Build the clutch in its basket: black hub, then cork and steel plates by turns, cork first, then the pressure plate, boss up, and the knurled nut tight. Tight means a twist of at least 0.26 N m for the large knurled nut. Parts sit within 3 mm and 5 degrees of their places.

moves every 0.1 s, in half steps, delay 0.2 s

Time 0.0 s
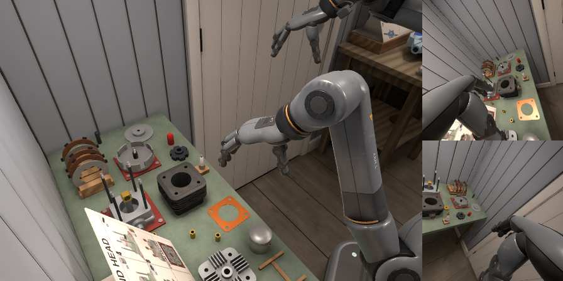C541 R557596450501600500411500545096t517487622i529606624m506607625r482607621e637580499 L522613363500600500589500454096t517513622i529394623m506393625r482393621e581638319

hold
R500494500 L500496500
R500484500e500484500 L500484500e500484500
R500468500e500468500 L500466500e500466500
R502454500e500456500 L502452500e498456500
R502448498e498454500 L502448500e494454501
R500450500e498454498 L500452500e496456502
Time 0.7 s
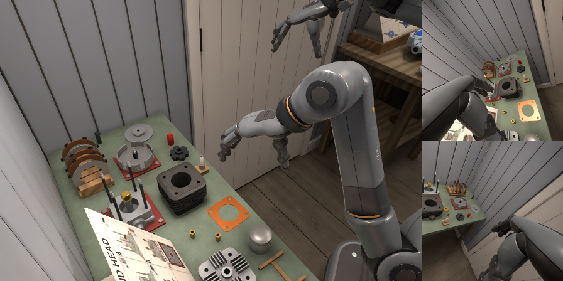C541 R557590450501600500411501545096t517487622i529606624m506607625r482607621e637574499 L522606363500600500589500454096t517513622i529394623m506393625r482393621e580631319

R500458500e500458500 L500458500e500458500
R500460500e500460500 L500460500e502460500
R500458500e500458500 L500458500e500458500
R500458500e500458500 L500458500e500458500
R500462500e502460500 L500462500e502460498
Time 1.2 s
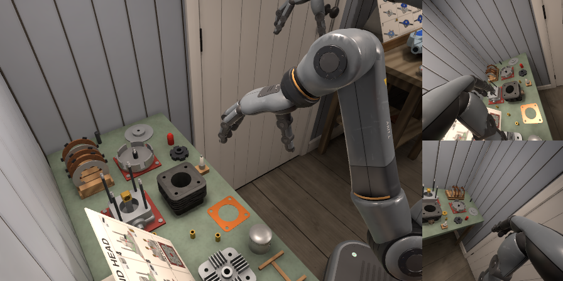C541 R557579450501600500411501545096t517487622i529606624m506607625r482607621e637564498 L521595363500600500589500454096t517513622i529394623m506393625r482393621e580622320

R500472500e502466502 L500472500e508466497
R500486500e502480502 L500486500e508480497
hold
hold
R500498500 L500498500
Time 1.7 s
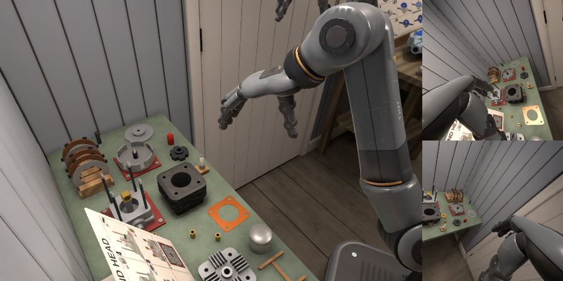C541 R557571450501600500411500545096t517487622i529606623m506607625r482607621e637555499 L522588363500600500589500454096t517513622i529394623m506393625r482393621e581613319

hold
hold
R502500498
R501506492496498500500
R497512484490494499500
R497520472486492501500e504508502
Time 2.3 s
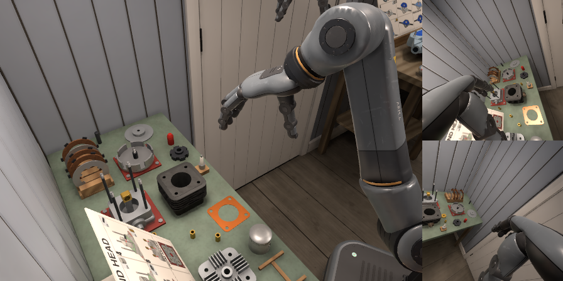C541 R557572449501600500411501545096t517487622i529606623m506607625r482607621e637555499 L522588363500600500589500454096t517513622i529394623m506393625r482393621e581613319

R499526462480490500500e504510504
R501528450474488500500e504518502
R503532440468486499500e504528502
R506534430460484498500e510530505
R509532421452486498500e508534503
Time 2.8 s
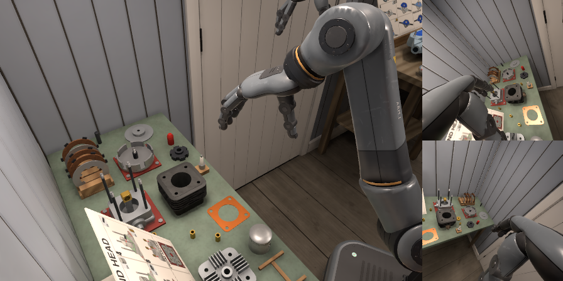C541 R557578438502598482407508535096t517487622i529606623m506607625r482607621e637560499 L522587363500600500589500454096t517513622i529394623m506393625r482393621e581612319

R514524413446488497500e510536503
R518516409438490494500e510542501
R520502409430494492500e514542501
R520492413425500489500e518548502
R515476423419506487500e522548502
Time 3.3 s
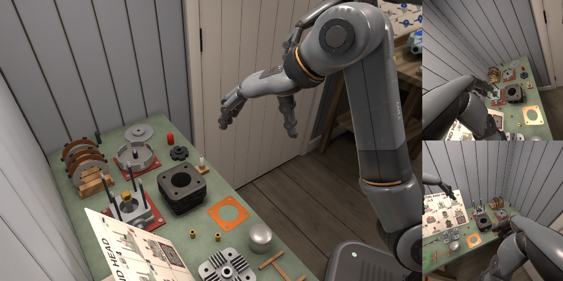C541 R560584414509578439404524516096t517487622i529606623m506607625r482607621e640570500 L521588363500600500589500454096t517513622i529394623m506393625r482393621e581613319

R510466439413512482500e526552500
R498456458410518478500e526554498
R484452480408526471500e528556497
R469458507407534467500e531556493
R455472536407542461500e537556493
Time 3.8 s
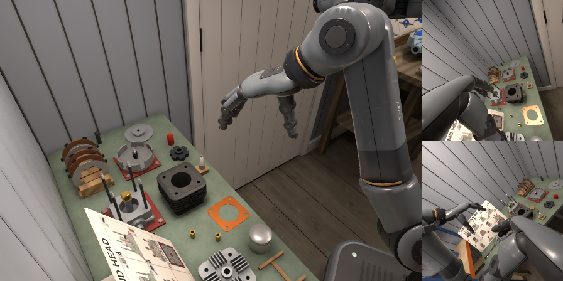C541 R562575396509520402409542500096t517487622i529606623m506607625r482607621e645580500 L522588363500600500589500454096t517513622i529394623m506393625r482393621e581613319

R442492561406548453500e537556489
R438514581403552445500e537560485
R441538591394552434500e536564477
R453560592381550423500e535566471
R468580581371546420500e532566463
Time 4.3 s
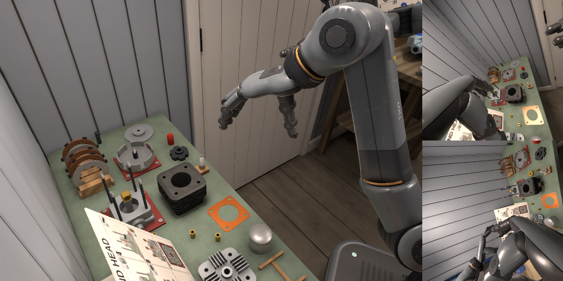C541 R546567410457439433432570480096t517487622i529606623m506607625r482607621e655598496 L522588363500600500589500454096t517513622i529394623m506393625r482393621e581613319

R488596565369542422500e528564456
R506602549372540428500e526560454
R519610534378540433500e526554454
R533612517385540437500e526548454
R544610502393540440500e526544452
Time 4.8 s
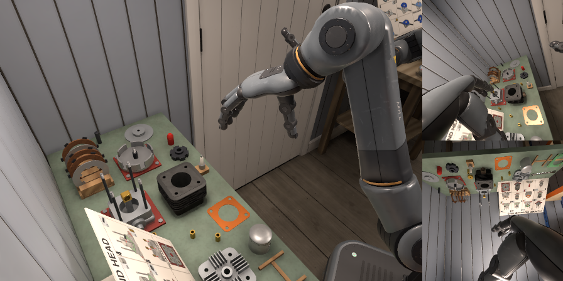C541 R540592432409469529459547422096t517487622i529606623m506607625r482607621e663614485 L522588363500600500589500454096t517513622i529394623m506393625r482393621e581613319

R555606489399542441500e526540454
R562598478409542443500e524536454
R565588470419542446500e524532456
R568574464426540449500e524526458
R566560462434538454500e522522462
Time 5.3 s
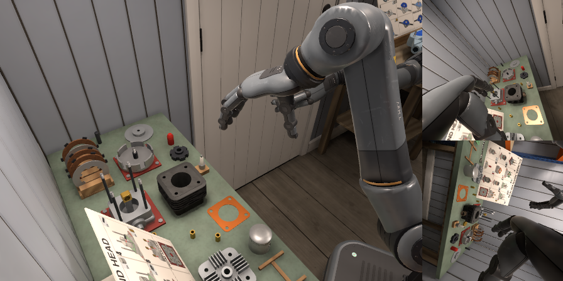C541 R552621432430551550441497419096t517487622i529606623m506607625r482607621e669623475 L522588363500600500589500454096t517513622i529394623m506393625r482393621e581613319

R564548462444536457500e519520464
R560540461452532459500e517516467
R553530465461528464500e515512471
R545522470469524469500e512510475
R538516475474520474500e510508479
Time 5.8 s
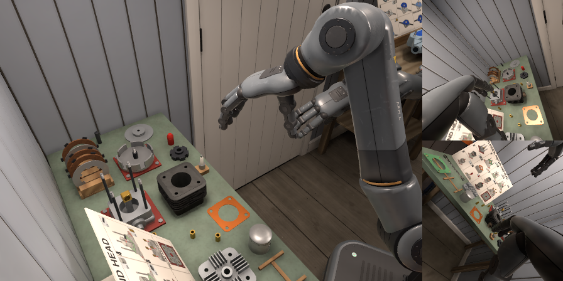C541 R572639421475594522414489451096t517487622i529606623m506607625r482607621e675629464 L522588363500600500589500454096t517513622i529394623m506393625r482393621e581612319

R530510481480514480500e507506485
R521506486487510487500e505504488
R513504491493506491500e503502492
R504500496496502496500
hold
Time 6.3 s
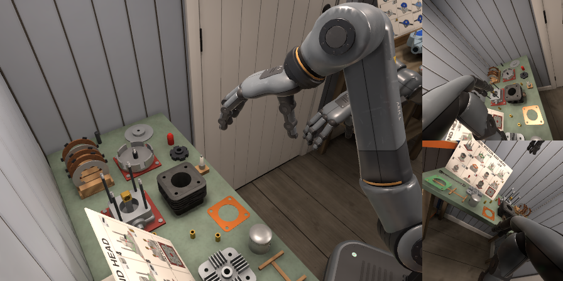C541 R582643414499600502405500468096t517487622i529606623m506607625r482607621e678631459 L522588363500600500589500454096t517513622i529394623m506393625r482393621e581612319

hold
R500500500 L506508505500504500500
L509516511500510500500e512504483
L514526517500516500500e519504468
L518534522500520500500e524504460
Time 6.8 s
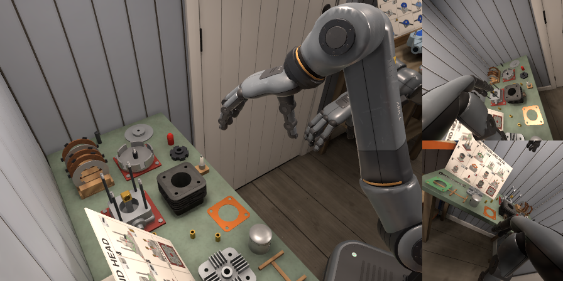C541 R583643414500600501405501469096t517487622i529606623m506607625r482607621e678631459 L522589363500600500588500452096t517513622i529394623m506393625r482393621e582613318

L524546526500526500500e531502451
L500500498500500500500
hold
hold
hold
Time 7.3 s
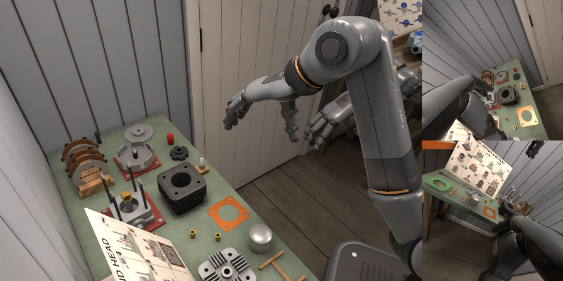C541 R583643414500600501405500469096t517487622i529606623m506607625r482607621e678631459 L524593367500600500583500445096t517513622i529394623m506393625r482393621e584613314

hold
hold
B505500496
B517500489
B532499478
L489504511 B544499469
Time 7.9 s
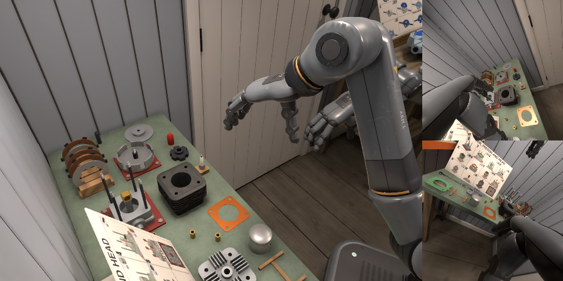C541 R582643414500600501405500469096t517487622i529606623m506607625r482607621e676631460 L524592367500600500583500445096t517513622i529394623m506393625r482393621e581613316

B553498464
B556498464
B552498466
B543499473
L508496494 B530499482
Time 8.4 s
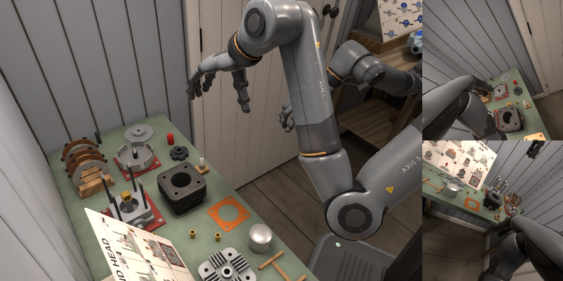C541 R564644439501600501402501481096t517487622i529606623m506607625r482607621e664631472 L500593400500600500576499435096t517513622i529394623m506393625r482393621e550613342

B515500492
L507496491 B508500502
B512500510
B523500517
B535501524
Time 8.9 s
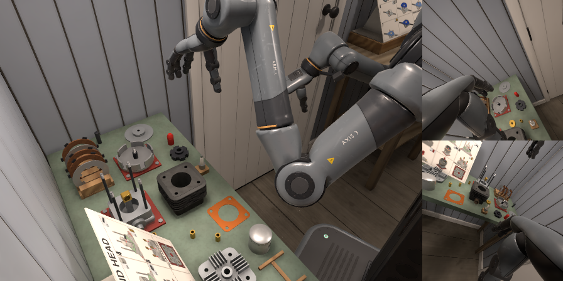C541 R557643449500600501401500485096t517487622i529606623m506607625r482607621e657631478 L491592412500600500573500432096t517513622i529394623m506393625r482393621e541613350

R488506507 L486508509 B545501531
B553502536
B559502539
B563502542
B566502543
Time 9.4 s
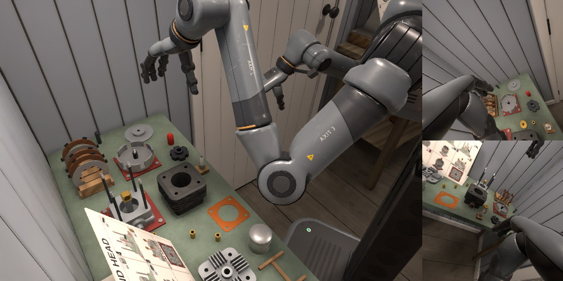C541 R533644452500600501403500474096t517487622i529606623m506607625r482607621e627631493 L472593409500600500580500440096t517513622i529394623m506393625r482393621e527613353

B567503545
B565503544
B561502540
B556502536
B549502533
